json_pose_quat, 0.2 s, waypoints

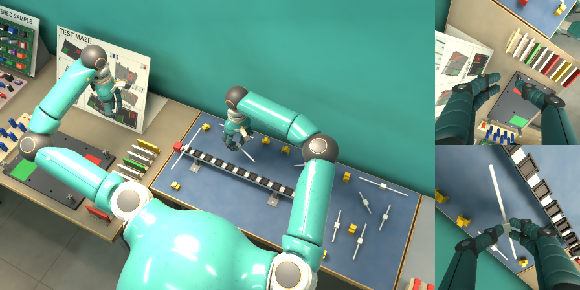R 490 103 91, -1 0 -100, -80 60 1, 7, tips 0 -14 145, 12 11 146, -12 9 146. L 362 487 218, 0 0 -100, -90 -44 0, 24, tips 0 21 145, 12 -20 147, -12 -20 147. Base. Camera -244 -263 1262, 49 30 -82, 45 -89 -5
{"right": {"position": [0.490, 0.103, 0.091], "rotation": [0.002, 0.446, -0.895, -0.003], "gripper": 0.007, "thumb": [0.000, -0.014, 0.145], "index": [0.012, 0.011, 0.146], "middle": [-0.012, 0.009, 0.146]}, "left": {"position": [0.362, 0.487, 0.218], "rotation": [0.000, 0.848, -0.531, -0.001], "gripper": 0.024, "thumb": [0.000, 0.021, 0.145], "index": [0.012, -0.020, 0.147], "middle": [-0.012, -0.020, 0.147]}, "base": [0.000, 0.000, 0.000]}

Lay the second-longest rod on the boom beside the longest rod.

{"right": {"position": [0.478, 0.133, 0.101], "rotation": [0.001, 0.317, -0.948, -0.003], "gripper": 0.000, "thumb": [0.000, -0.006, 0.142], "index": [0.012, 0.004, 0.143], "middle": [-0.012, 0.004, 0.144]}, "left": {"rotation": [0.000, 0.848, -0.530, 0.000], "gripper": 0.023}}
